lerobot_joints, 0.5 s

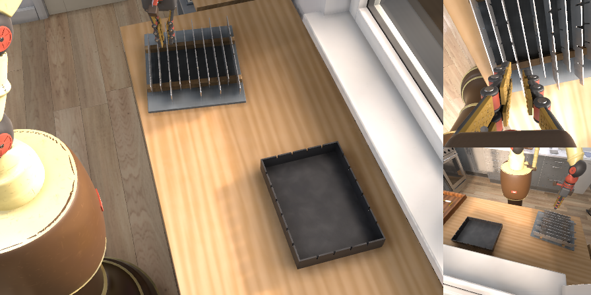R joints -37 28 21 87 -1 44 -27, 525 376 190, 0 -1 -100, 91 -42 0, 16. Torso joints 355. Base. Camera 274 -799 1284, 19 55 -81, 93 -37 -3
{"j1.pos": -37.4, "j2.pos": 27.7, "j3.pos": 21.2, "j4.pos": 87.2, "j5.pos": -0.5, "j6.pos": 44.2, "j7.pos": -27.2, "grip.pos": 12, "t1.pos": 355.0, "forward.pos": 0.0, "left.pos": 0.0, "turn_left.pos": 0.0}

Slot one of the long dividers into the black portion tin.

{"j1.pos": -40.6, "j2.pos": 36.8, "j3.pos": 22.0, "j4.pos": 80.2, "j5.pos": -0.1, "j6.pos": 40.2, "j7.pos": -34.8, "grip.pos": 12, "t1.pos": 355.0, "forward.pos": 0.1, "left.pos": 0.0, "turn_left.pos": 0.0}
